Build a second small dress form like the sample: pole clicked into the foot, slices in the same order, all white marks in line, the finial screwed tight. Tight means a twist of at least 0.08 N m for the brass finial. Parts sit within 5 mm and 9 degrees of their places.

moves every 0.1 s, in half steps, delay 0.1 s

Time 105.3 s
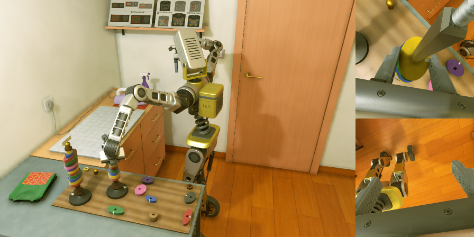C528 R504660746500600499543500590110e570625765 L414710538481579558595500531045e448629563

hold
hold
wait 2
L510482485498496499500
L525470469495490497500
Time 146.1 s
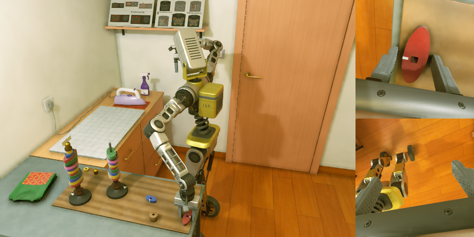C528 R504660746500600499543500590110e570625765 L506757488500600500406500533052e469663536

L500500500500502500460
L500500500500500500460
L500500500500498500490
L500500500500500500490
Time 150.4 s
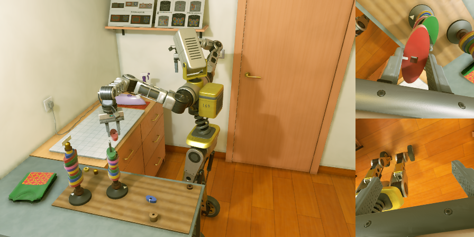C528 R504660746500600499543500590110e570625765 L419673540501600500405500470035e431633610

L478506486500500500509
L491512492
L497518498
L500524500
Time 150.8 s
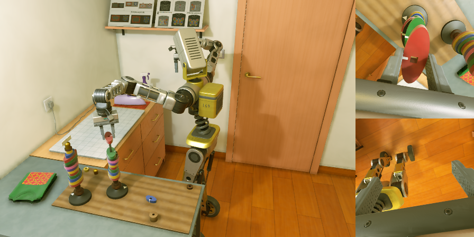C528 R504660746500600499543500590110e570625765 L414675537500600500404500471035e430634606

L500524500
L500524500
L500526500
L500534500
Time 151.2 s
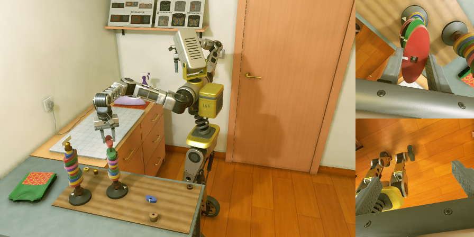C528 R504660746500600499543500590110e570625766 L414680537500600500404500470035e429636606

L500540500
L500538500
L499532502
L500526500
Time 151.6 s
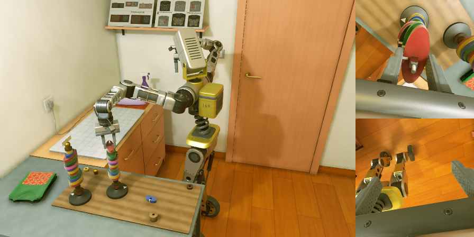C528 R504660746500600499543500590110e570625766 L414688537500600500404500471035e428640607

L500518500
L500510500
L500504500500500500515
hold
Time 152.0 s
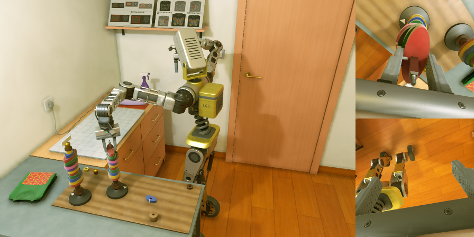C528 R504660746500600499543500590110e570625766 L414692537500600500404500470035e428642607

hold
hold
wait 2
L502478489
L508460474500502500500
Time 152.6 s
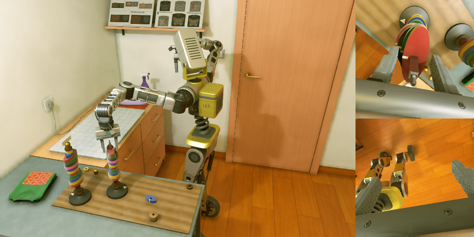C528 R504660746500600499543500590110e570625766 L414692537500600500404500470050e428642607

L519480443502512501500
L532516416500526500500
L542552410500540500500
L551574423500552500500
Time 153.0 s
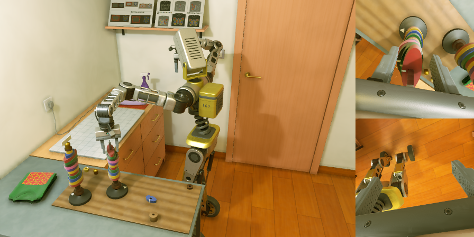C528 R504660746500600499543500590110e570625766 L418689525500600500402500480050e429640596

L557586442499564502500
L562592460499574502500
L565590478500580500500
L563584491498582499500
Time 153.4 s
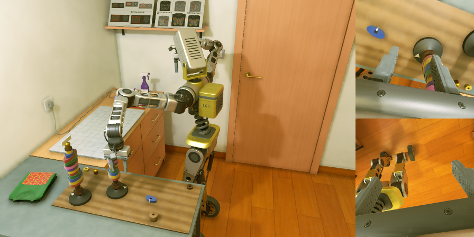C528 R504660746500600499543500590110e570625766 L430707511500600501403500526050e431644583

L560578504497582501500
L557574511499582502500
L554568519500584500500
L551564524500584500500
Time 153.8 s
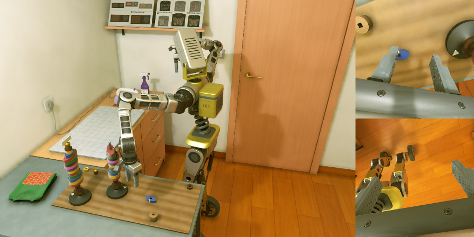C528 R504660746500600499543500590110e570625765 L443725511499600500436500577050e432646578

L547560526500584500500
L545556527498582499500
L536552526498582499500e505508484
L530548524500582500500
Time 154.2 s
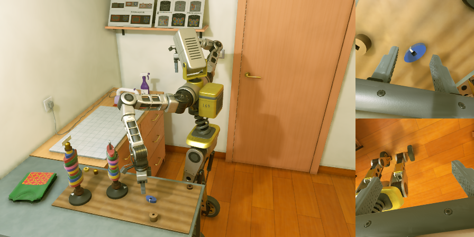C528 R504660746500600499543500590110e570625766 L454738517500600500494500600050e433645574

L521540516500572500500
L511530509500558500500
L504516505500534500500
hold
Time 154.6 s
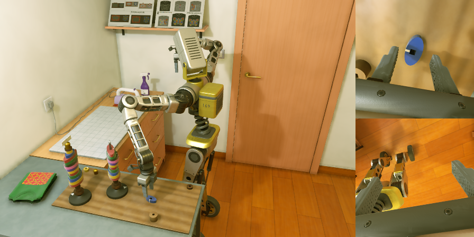C528 R504660746500600499543500590110e570625766 L459747520499600500545500589050e435647571

L500500500
L500500500501500498500
hold
L500500500500500500500
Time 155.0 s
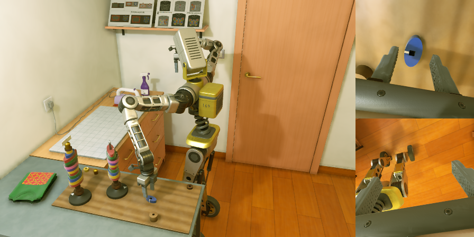C528 R504660746500600499543500590110e570625766 L459748521500600500550500587050e435647571

hold
hold
L508520496
L513540492
